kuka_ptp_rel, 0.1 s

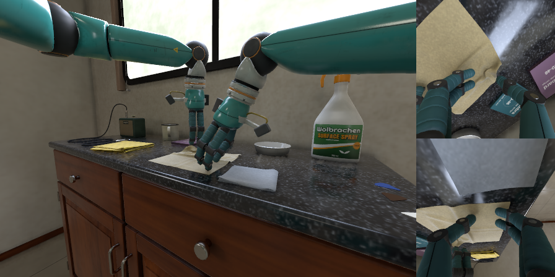R joints 112 12 -63 69 83 -73 -102, 483 245 842, -1 44 -90, -100 -1 1, 33, tips 0 -26 145, 12 25 146, -12 25 146. L joints 107 83 -73 95 -92 88 84, 571 366 875, 13 14 -98, 67 71 19, 38, tips 0 28 146, 12 -27 147, -12 -27 147. Torso joints 360. Head 33 8. Camera 169 50 941, 83 54 -14, 55 -84 0

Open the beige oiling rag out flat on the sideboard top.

R: GRIP(35.1)
L: PTP_REL {A1 -0.28, A2 -0.13, A3 0.33, A4 -1.40, A5 1.59, A6 0.05, A7 -1.23}
L: GRIP(42.4)
